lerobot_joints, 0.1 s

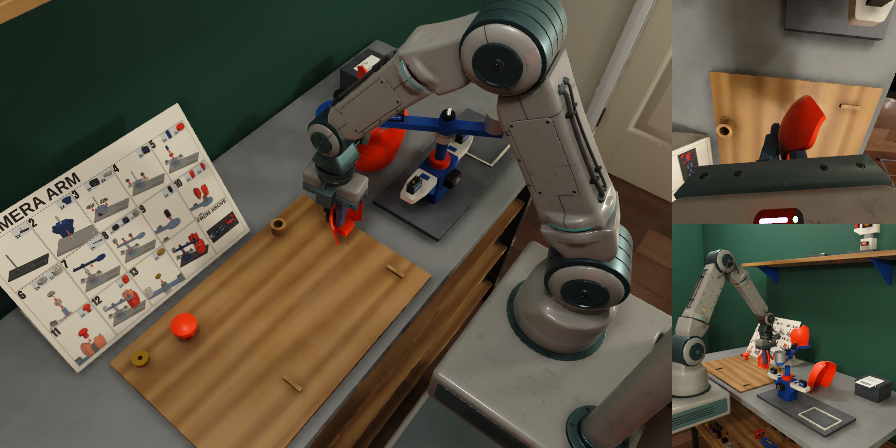R joints -19 25 -11 118 7 38 83, 486 74 101, -1 0 -100, -98 -18 1, 11. Torso joints 501. Base. Camera 50 613 946, 39 -49 -78, -78 -63 0
{"j1.pos": -18.7, "j2.pos": 24.9, "j3.pos": -10.5, "j4.pos": 118.4, "j5.pos": 7.3, "j6.pos": 37.6, "j7.pos": 83.2, "grip.pos": 10, "t1.pos": 500.8, "forward.pos": 0.0, "left.pos": 0.0, "turn_left.pos": 0.0}

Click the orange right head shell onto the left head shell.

{"j1.pos": -19.7, "j2.pos": 20.4, "j3.pos": -11.6, "j4.pos": 116.7, "j5.pos": 5.8, "j6.pos": 43.8, "j7.pos": 84.4, "grip.pos": 0, "t1.pos": 500.8, "forward.pos": -0.1, "left.pos": -0.1, "turn_left.pos": 0.0}
